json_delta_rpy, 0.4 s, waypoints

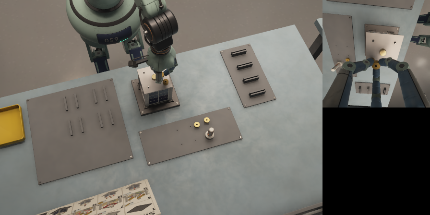R 398 100 163, 1 1 -100, -90 44 0, 14, tips 0 -15 146, 13 8 145, -13 7 146. Base. Camera 934 -64 1136, -39 12 -91, 29 96 0

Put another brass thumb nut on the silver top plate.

{"arm": {"position": {"x": -44.8, "y": -46.3, "z": -8.8}, "rotation": {"roll": -0.5, "pitch": 0.4, "yaw": 22.3}, "grip": 0.00, "thumb": {"thumb_x": 0.0, "thumb_y": 11.3, "thumb_z": -6.0}, "index": {"index_x": -12.8, "index_y": -8.5, "index_z": -7.7}, "middle": {"middle_x": 12.3, "middle_y": -8.6, "middle_z": -7.0}}, "base": {"forward": -0.1, "left": 0.1, "turn_left": 0.0}}
